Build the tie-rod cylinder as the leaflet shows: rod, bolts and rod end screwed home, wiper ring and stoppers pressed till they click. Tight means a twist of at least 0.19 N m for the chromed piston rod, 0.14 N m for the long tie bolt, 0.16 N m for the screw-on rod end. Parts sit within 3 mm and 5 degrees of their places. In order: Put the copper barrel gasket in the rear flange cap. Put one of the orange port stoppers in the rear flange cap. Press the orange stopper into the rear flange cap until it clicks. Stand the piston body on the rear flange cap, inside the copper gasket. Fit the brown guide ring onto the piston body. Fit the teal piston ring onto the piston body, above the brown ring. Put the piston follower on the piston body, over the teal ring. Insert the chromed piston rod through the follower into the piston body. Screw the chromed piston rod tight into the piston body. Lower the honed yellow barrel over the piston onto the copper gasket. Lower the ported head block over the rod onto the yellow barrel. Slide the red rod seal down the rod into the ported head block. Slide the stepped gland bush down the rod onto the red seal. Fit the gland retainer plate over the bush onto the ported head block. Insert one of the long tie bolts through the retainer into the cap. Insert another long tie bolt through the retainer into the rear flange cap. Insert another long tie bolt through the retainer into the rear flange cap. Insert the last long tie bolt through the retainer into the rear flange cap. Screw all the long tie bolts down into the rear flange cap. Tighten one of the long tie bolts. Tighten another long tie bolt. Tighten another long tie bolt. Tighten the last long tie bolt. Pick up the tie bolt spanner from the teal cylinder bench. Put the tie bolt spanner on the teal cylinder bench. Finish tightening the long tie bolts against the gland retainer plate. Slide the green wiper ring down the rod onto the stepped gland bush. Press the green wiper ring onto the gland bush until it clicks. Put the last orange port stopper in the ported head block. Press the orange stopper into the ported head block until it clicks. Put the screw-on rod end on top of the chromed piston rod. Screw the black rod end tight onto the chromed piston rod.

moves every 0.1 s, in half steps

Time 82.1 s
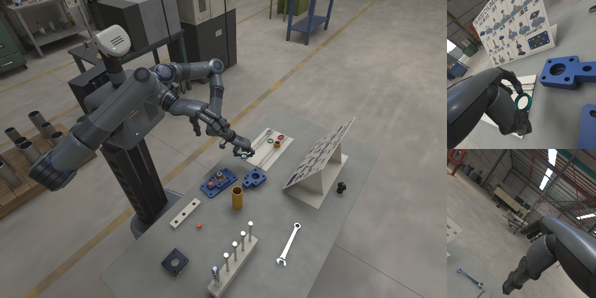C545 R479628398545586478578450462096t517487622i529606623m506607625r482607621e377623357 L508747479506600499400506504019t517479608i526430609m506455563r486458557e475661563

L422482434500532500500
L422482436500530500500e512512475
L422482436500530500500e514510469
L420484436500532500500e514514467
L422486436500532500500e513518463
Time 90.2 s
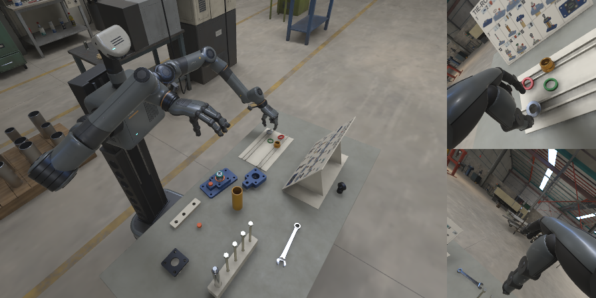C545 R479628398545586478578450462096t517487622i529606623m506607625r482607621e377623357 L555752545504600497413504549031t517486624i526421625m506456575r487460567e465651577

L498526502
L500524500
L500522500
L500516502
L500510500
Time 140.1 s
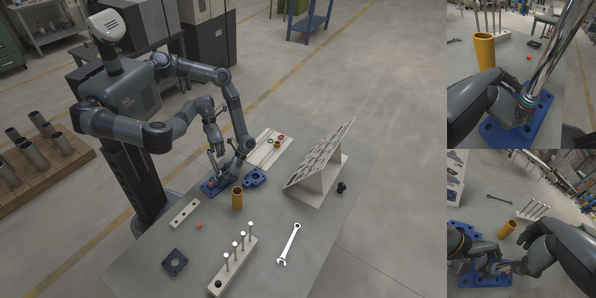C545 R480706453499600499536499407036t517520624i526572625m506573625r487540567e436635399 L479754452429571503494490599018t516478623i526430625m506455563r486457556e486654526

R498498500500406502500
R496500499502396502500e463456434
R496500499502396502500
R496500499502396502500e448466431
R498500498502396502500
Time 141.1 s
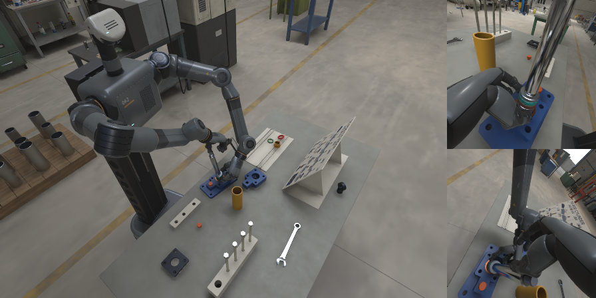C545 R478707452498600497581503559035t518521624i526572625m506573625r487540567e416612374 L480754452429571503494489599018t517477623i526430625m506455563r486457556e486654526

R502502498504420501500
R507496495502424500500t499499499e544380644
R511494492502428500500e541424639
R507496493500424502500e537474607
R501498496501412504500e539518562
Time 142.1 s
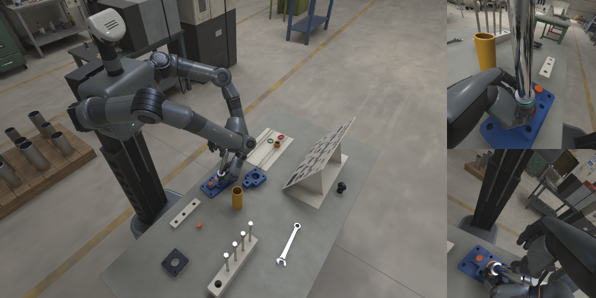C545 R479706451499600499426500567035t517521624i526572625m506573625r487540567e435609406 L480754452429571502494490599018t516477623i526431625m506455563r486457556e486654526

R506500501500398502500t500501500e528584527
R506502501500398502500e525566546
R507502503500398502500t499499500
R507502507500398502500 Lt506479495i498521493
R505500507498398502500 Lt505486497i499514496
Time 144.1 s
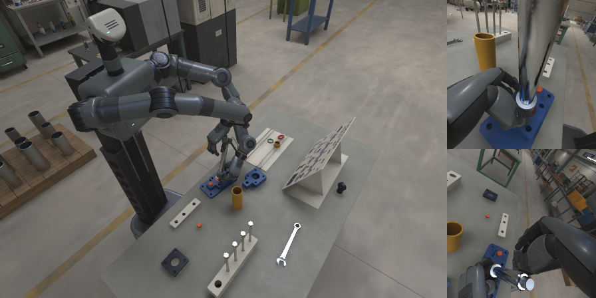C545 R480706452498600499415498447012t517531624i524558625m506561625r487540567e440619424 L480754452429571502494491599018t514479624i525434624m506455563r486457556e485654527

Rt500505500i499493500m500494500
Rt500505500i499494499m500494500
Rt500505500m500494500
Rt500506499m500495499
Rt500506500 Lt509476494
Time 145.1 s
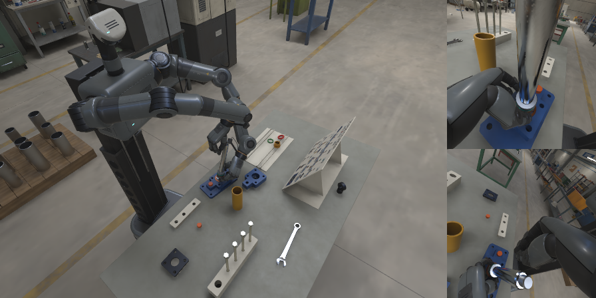C545 R480706452498600499414498450000t516544622i524551624m506548622r487540564e440619424 L480754452429571502494491599018t515479624i525434624m506455563r486457556e485654527

R497500496500576498500r500500497
R497500494500602498500t506530484r500500497e496514446
R495500495500608498500r500500497
R493500497498608498500r500500497
R496500499500610498500
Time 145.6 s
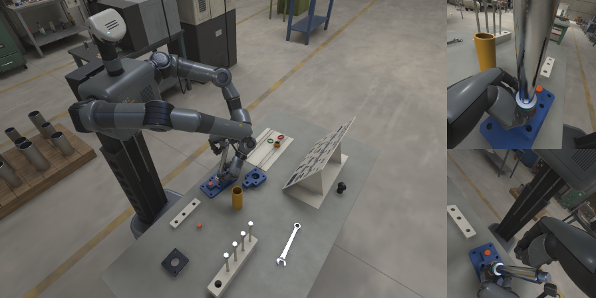C545 R480707451499600498409500542000t516544622i524551624m506547622r487540559e439621409 L480754452429571502494491599018t516479624i525434624m506455563r486457556e485654527

R496500499500610498500r500501498
R494498499500608498500r500501498e457466415
R494498501502608498500
R494498501502610498500r500501499
R494498501499610496500r500501499
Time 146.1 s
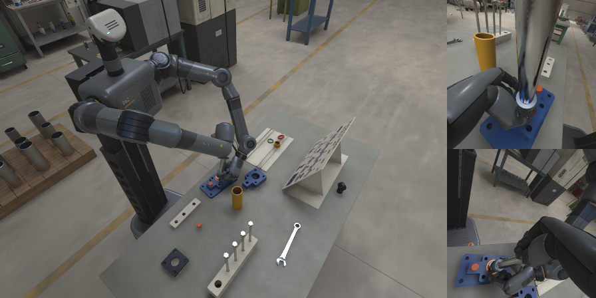C545 R479707451498600498478501598000t516544622i524551624m506547622r487541557e428613387 L480754452429571502494491599018t516479624i525434624m506455563r486457556e485654527

R496498503499610496500r500501499
R497498505499608496500
R497498505499608496500r500501500
R499498504499608496500
R499498504499610496500
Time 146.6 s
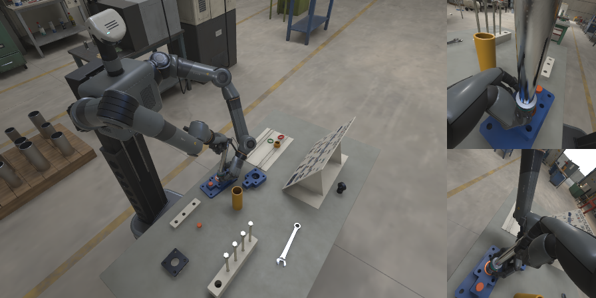C545 R479706453498600500579502561000t516544622i524551625m506547622r486543556e420598387 L480754452429571502494491599018t516479624i525434624m506455563r486457556e485654527

R501498504497610496500
R502498502495610497500e524454601
R502500498495608497500e527488574
R499502496496608499500 Lt509476493i498518494
R499502496494608499500
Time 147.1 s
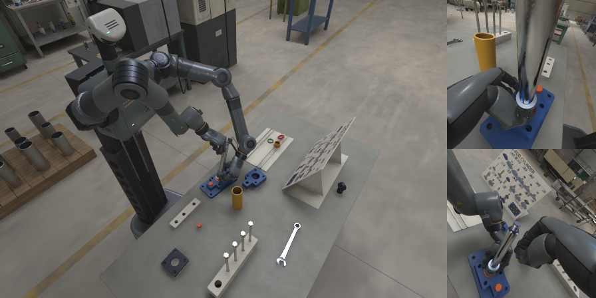C545 R480706453498600501593502464000t516544622i524551625m506547622r486543556e426589409 L480754452429571502494491599018t516479624i525434624m506455563r486457556e485654527

R500500500493608497500
R500500500493608497500
R500500500496608499500e529540553
R496500501496576501500
R494500501498532500500
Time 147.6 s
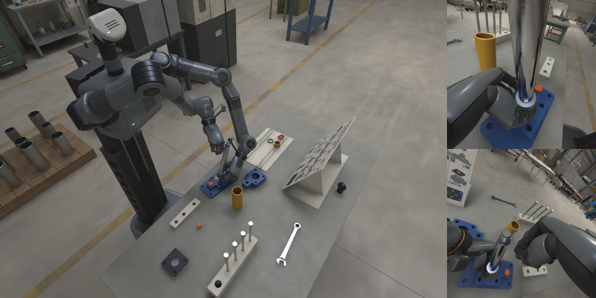C545 R480707453498600499534500406000t516544622i524551625m506547622r486543556e433596424 L480754452429571502494491599018t517478623i525433624m506455563r486457556e485654527

hold
hold
hold
hold
R500498500
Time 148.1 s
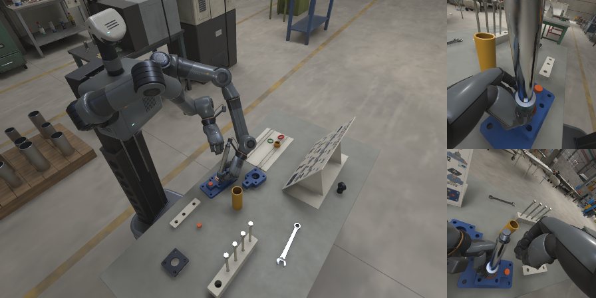C545 R480707453499600499533500406000t516544622i524551625m506547622r486543556e433597424 L480754452429571502494491599018t517478623i525433624m506455563r486457556e485654527

R500498498
hold
hold
hold
Rt504523488i499487494m500493495r500499501
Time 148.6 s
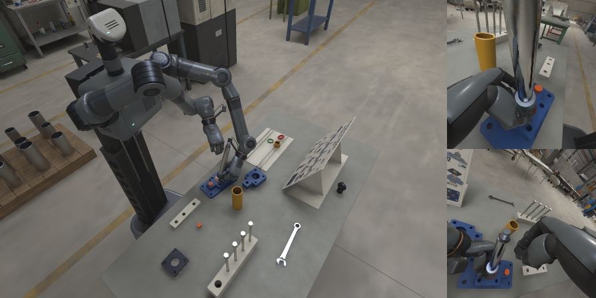C545 R480707453499600499533499406000t516544622i524551625m506547622r486543556e433597424 L480754452429571502494491599018t518478623i525433624m506455563r486457556e485654527

Rt502502498i500503499m500508500r500499505
Rt501481502i502517500m500517502r500497507 Lt506477494
Rt500476502i502517501m500521502r500499506
Rt500479502i502517500m500518502r500499505
Rr500500504
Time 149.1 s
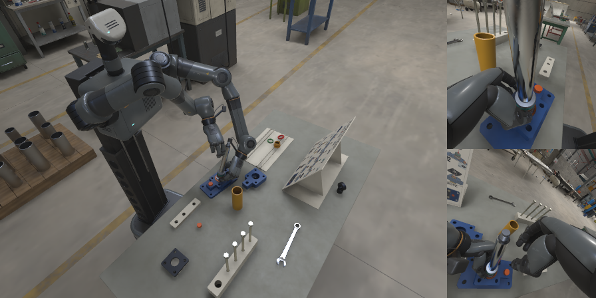C545 R480707453499600499533499406031t517523624i526570625m506570624r487541565e433597424 L480754452429571502494491599018t517478623i525433624m506455563r486457556e485654527

hold
Ri500501500
hold
hold
hold
R498498498500498500500
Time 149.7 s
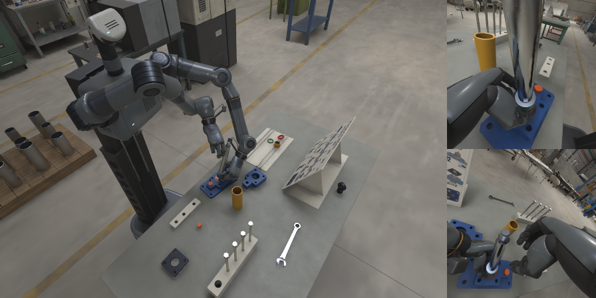C545 R480707453499600499533499406035t517521624i526573624m506572624r487541567e433597424 L480754452429571502494491599018t517478623i525433624m506455563r486457556e485654527

R498498498500468502500e495496474
R498500500500424502500e487486445
R496500499502398502500 Lt506476494
R494500499502392502500 L498500498
R494500499502390502500e467480427
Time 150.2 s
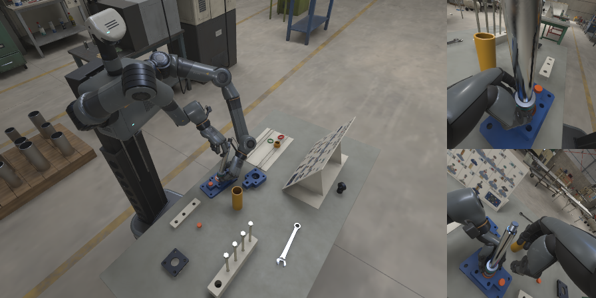C545 R480706453499600498585500448035t517521624i526572624m506572624r487541567e429592412 L480754452429571502494491599018t517478623i525433624m506455563r486457556e485654527

R494500499504390501500
R494500499505392503500e464506411
R493502497503392504500
R495502495502390502500
R497502494504390501500
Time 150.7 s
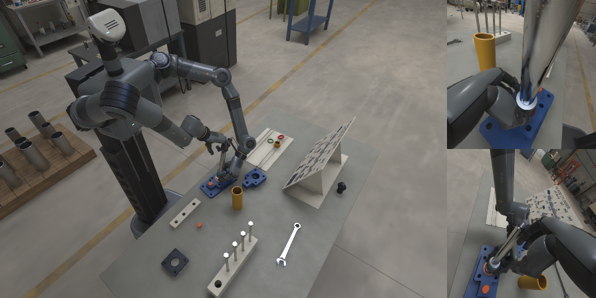C545 R479706453499600498589502546035t517521624i526572624m506572624r487541567e421595390 L480754453429571502494491599018t515479624i525434624m506455563r486457556e485654527

R499502494505392503500
R499500494503392504500e508546476
R501500494503390504500
R501502494501390504500
R503502495503392504500
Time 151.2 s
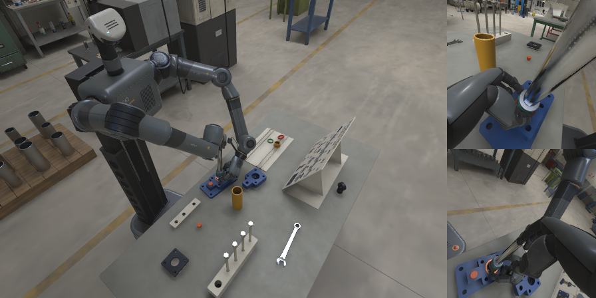C545 R478706451499600498506502600035t517521624i526572624m506572624r487541567e424607386 L480754453429571502494492599018t515479624i525434624m506455563r486457556e485655527

R504500497503392504500m500501500
R504500499502392502500
R504498499500392502500
R504498499500390502500e544530591
R505500503501390504500e536534589
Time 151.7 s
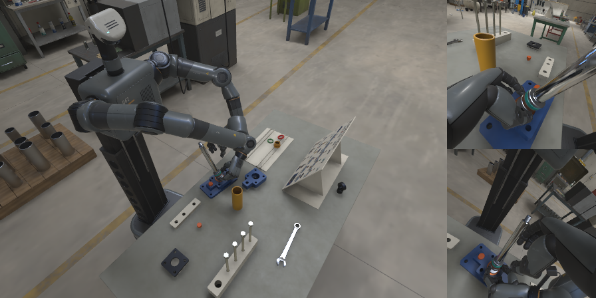C545 R479706451499600500418500557035t517521624i526572624m506573624r487541567e436617403 L480754453429571502494491599016t518477624i525434624m506455563r486457556e485654527

R505500503500390502500e527538574
R505500503500392502500 Lt499483494i498519493
R503500504498392502500
R503498506498392500500
R503498504500422500500
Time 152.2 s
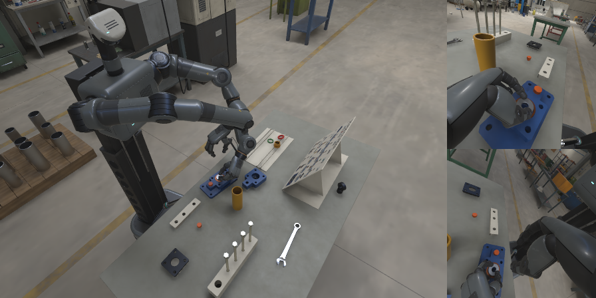C545 R480707451499600499408499460035t517521624i526572624m506573624r487541567e440620421 L480753452429570502494490599010t520472623i525436624m506455563r486457556e486654526

R502498502498468502500
hold
R502502500500500500500
hold
R500500500t500501500m500499500
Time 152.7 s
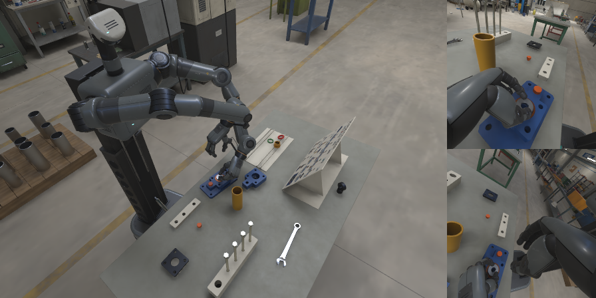C545 R480706451498600499415498447035t517521624i526572624m506573624r487541567e440619424 L479753452429570503494490599009t519472622i525436624m506455563r486457556e486654526

Rt500505500i500496500m500495500
hold
Rt500505500i500496500m500495500
Rt500504500i500496500m500495500
Rt500504500i500496500m500495500
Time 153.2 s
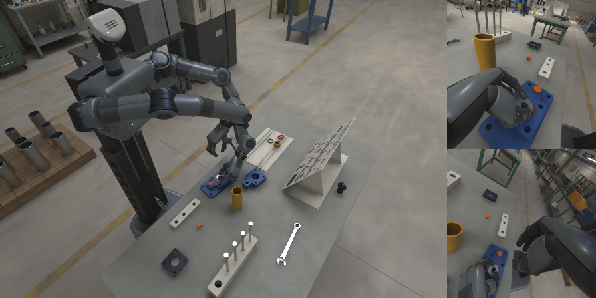C545 R480706451498600499415498447022t517527624i525567624m506566624r487541567e440619423 L479753452429570502494490599009t519472622i525436624m506455563r486457556e486654526

Rt500504500i500496500m500495500
Rt500504500i500496500m500495500
Rt500504500i500496500m500495500
Rt500504500i500496500m500495500
Rt500504500i500496500m500495500
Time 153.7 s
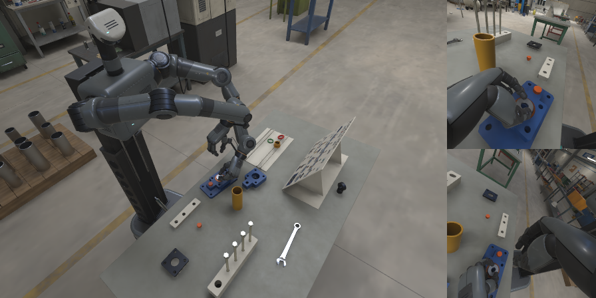C545 R480706451498600499415498447010t517533624i525561625m506558625r487541567e440619423 L479753452429570502494490599009t519472622i525436624m506455563r486457556e486654526

Rt500504500i500495500m500495500
Rt500505500i500495500m500495500
Rt500505500i500495500m500495500
Rt500505500i500495500
Rt500502500i500498500m500499500
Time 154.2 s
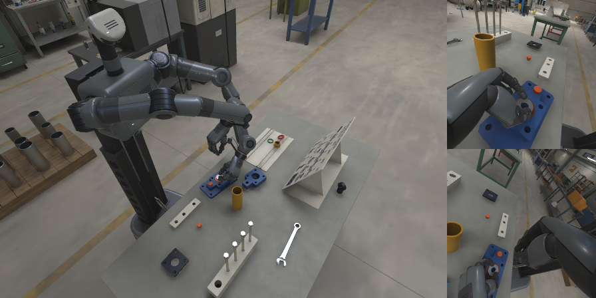C545 R480706451498600499415498447000t517540624i524554625m506551625r487541567e440619423 L479753452429570502494490599009t519472622i525436624m506455563r486457556e486654526

Rt501511496i500494498m500495497r500500499
Rt502523490i499488495m500489494r500500497
Rt504533483i499483492m500484491
R500500500500532498500t505531483i499483492r500500497
R498500498500578498500t505530483m500487492r500500497
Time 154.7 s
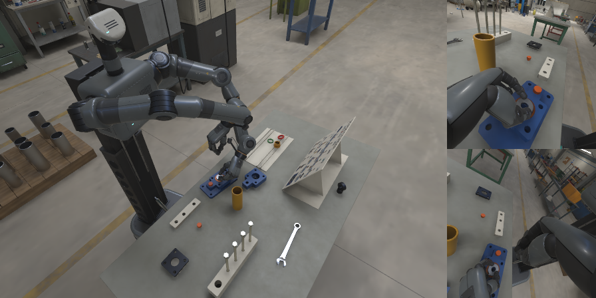C545 R480706452499600499410498456000t517545622i524553624m506547623r487541564e440620422 L479753452429571502494490599009t519472622i525436624m506455563r486457556e486654526

R499502496500602498500r500500497
R499502494500608500500i499482492r500500497e489506435
R495502497500610500500r500500497
R496500499500610498500
R496500501500610498500r500501497
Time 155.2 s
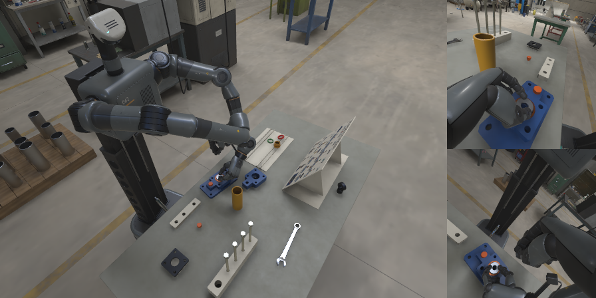C545 R479707451499600498420500560000t517546622i524553625m506547623r487541559e437621404 L479753452429570502494490599009t519472622i525436624m506455563r486457556e486654526

R496500499500608498500
R496500501500608498500
R498498502502610498500r500501499e445460427
R498498502502610498500
R498500502500610498500
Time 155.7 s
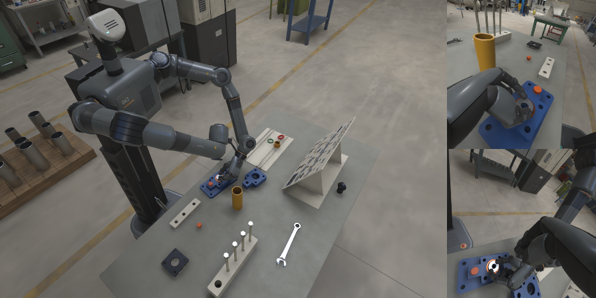C545 R478707451498600498499502600000t517546622i524553625m506547623r486542557e425612384 L479753452429570502494490599009t519472622i525436624m506455563r486457556e486654526

R499500504499610496500
R499498506499608496500
R499498506500608498500
R501500506498610498500
R503500504497610496500
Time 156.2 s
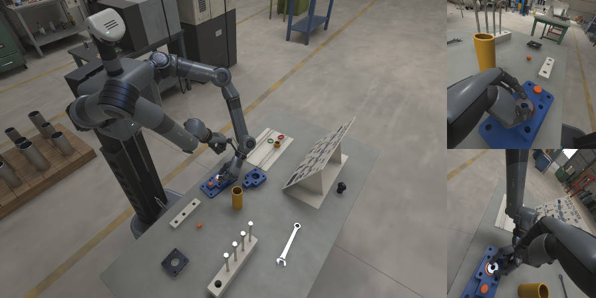C545 R478706453497600500590502543000t517546622i524553625m506547623r486542556e421593392 L479753452429570503494490599009t519472622i525437624m506455563r486457556e486654526

R504500499495608497500
R504500497495608497500e516452644
R504500497495606497500
R504502499493606497500e520506582
R504502499493608497500e531538533
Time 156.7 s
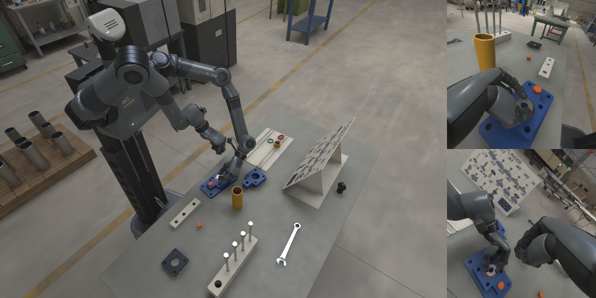C545 R480706453499600500585501447000t517546622i524553625m506547623r486542556e426584422 L479753452429571502494490599009t519471622i525436624m506455563r486457556e486654526

R499504496496608499500e540560506
R500502498496608501500e543574492
R498502500496580501500
R496502503496538503500
hold
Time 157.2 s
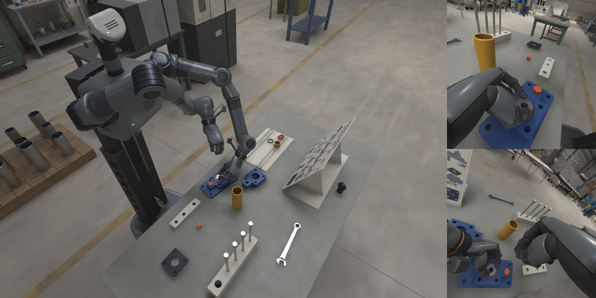C545 R480707453498600499533500406000t517546622i524553625m506547623r486542556e434598423 L479753452429570502494490599009t519472622i525436624m506455563r486457556e486654527

hold
hold
R502500500500500500500 L500500500500500500500
hold
hold
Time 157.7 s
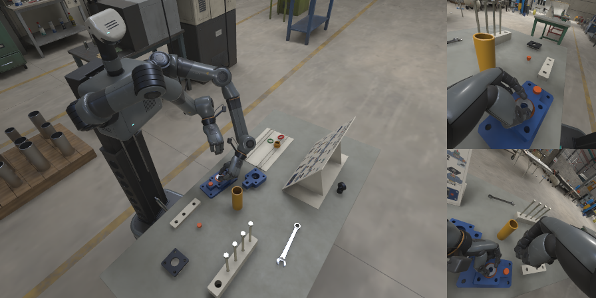C545 R480707453498600499533500406000t517546622i524553625m506547623r486542556e434598423 L479753452429570502493490599009t518471622i525437624m506455563r486457556e486654527

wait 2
Rt504526486i499484492m500490493
Rt502508495i500497497m500502498r500499504
Rt500485501i501512500m500513500r500497507
Rt500475502i502522501m500519502r500499506
Ri502517501m500516502r500500506
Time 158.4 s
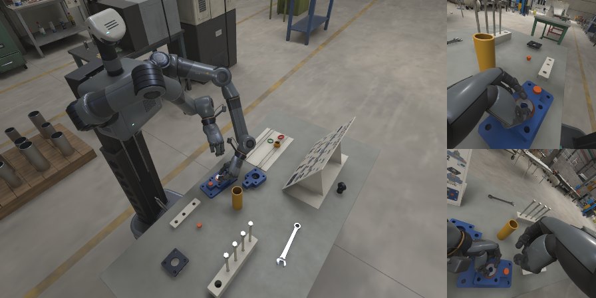C545 R480707453498600499533499406019t517530623i525568625m506562624r487540563e434598423 L479753452429570502493490599009t518471622i525437624m506455563r486457556e486654527

Rm500514502r500500504
Rt500495500
hold
hold
hold
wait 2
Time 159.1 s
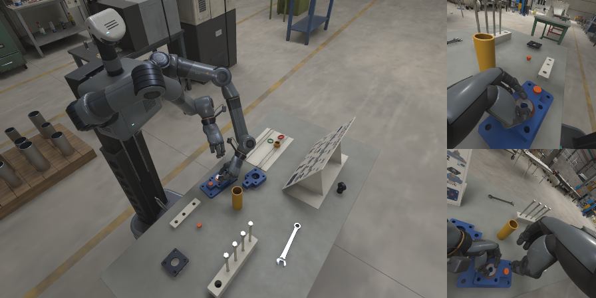C545 R480707453498600499533500406035t517521623i526573625m506572625r487540566e434598423 L479753452429570502493490599009t518471622i525437624m506455563r486457556e486654527

R500502500500480500500
R502502498502436500500
R500502498502404502500
R496500499502394502500e471464447
R496500499504390501500
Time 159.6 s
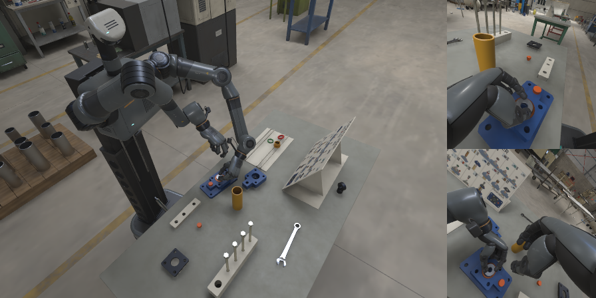C545 R480707453499600498581500442035t517521623i526573625m506572625r487540566e430592415 L479753452429570502493490599009t518471622i525437624m506455563r486457556e486654527

R494500501505390503500e468488419
R494502499503390504500
R495502497502390502500
R495502497504392501500
R497502494505392503500
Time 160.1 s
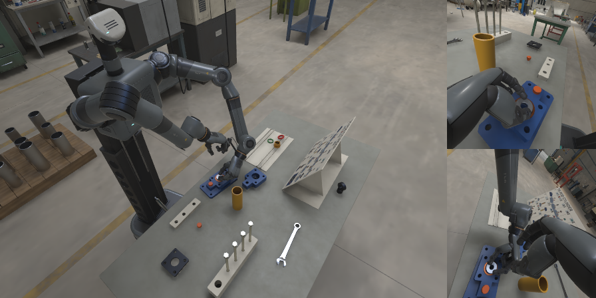C545 R478707453498600499587502549035t517521623i526573625m506572625r487540566e422594392 L479753452429570502493490599009t518472622i525437624m506455563r486457556e486654527

R498502492505390503500
R501500494504392501500
R503500493502392502500e515552485
R503502495503390504500
R505502495503390504500
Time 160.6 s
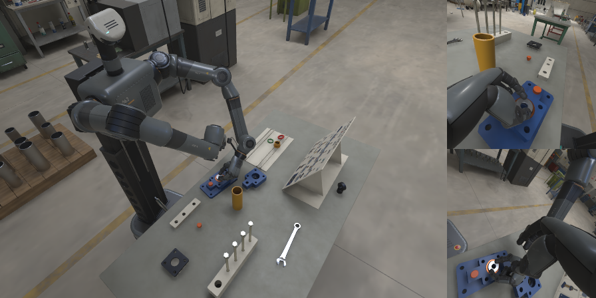C545 R478707451499600499513502599035t517521623i526573625m506572625r487540566e424607385 L479753452429571503493490599009t518472622i525437624m506455563r486457556e486654527

R506500497503392504500
R506498499503392504500
R506498501502390502500e550536580
R506500501500392502500
R505500503500390502500
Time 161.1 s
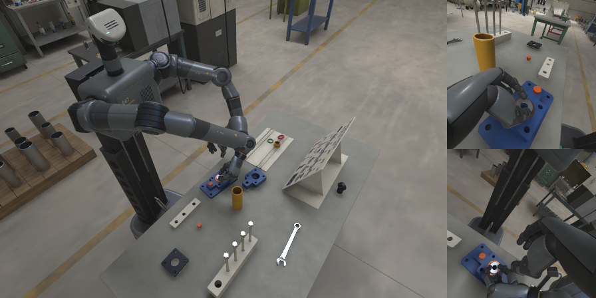C545 R479707450499600499416499554035t517521623i526573625m506572625r487540566e436618402 L479753452429570503493490599009t518471622i525437624m506455563r486457556e486654527

R505500503500390502500e527536576
R505500503500390502500
R505500503500392502500
R503498506500392502500
R503498506500412502500
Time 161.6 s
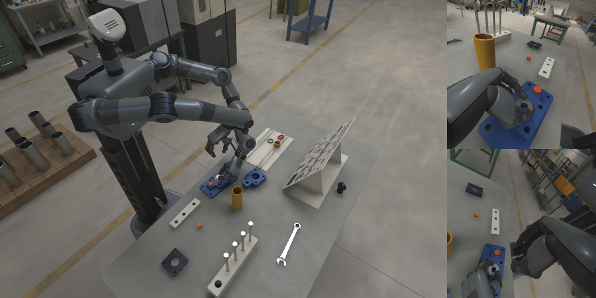C545 R480707451498600500409498458035t517521623i526573625m506572625r487540566e440621421 L479753452429570502493490599009t518471622i525437624m506455563r486457556e486654527

R503500504500452500500
hold
hold
R500500500t500503500i500497500m500497500
Rt500505500i499494500m500494500
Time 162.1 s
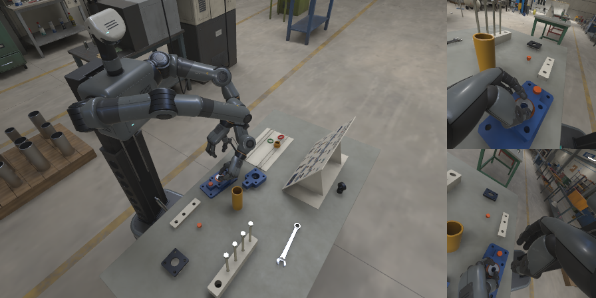C545 R480707451498600499415498447032t517522623i526571625m506571625r487540566e440619424 L479753452429570503493490599009t518471622i525437624m506455563r486457556e486654527

Rt500505500
Rt500504500i499494500m500494500
Rt500504500i499494500m500494500
Ri499494500m500494500
Rt500504500i499494500m500494500
